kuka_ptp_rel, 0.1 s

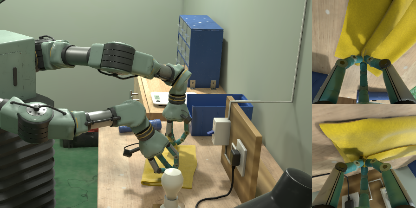R joints 76 -17 -81 52 -134 69 138, 575 280 838, 29 47 -83, -13 88 45, 4, tips 0 -9 146, 8 6 146, -9 6 146. L joints 101 -5 113 97 59 79 163, 448 469 835, 0 0 -100, 6 -100 0, 3, tips 0 7 147, 8 -7 146, -9 -6 145. Torso joints 295. Camera 1418 -871 1554, -59 74 -33, 77 63 4

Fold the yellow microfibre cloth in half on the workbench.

R: PTP_REL {A1 0.00, A2 0.00, A3 0.00, A4 -0.05, A5 0.05, A6 -0.03, A7 -0.04}
R: GRIP(30.1)
L: GRIP(31.7)
